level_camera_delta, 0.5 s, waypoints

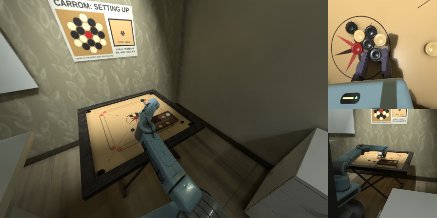R -196 600 818, -58 72 38, 54 0 84, 30. Base. Camera 1128, 0 56 83, 100 0 0

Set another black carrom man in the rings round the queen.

R497510502500500500515 B500500500
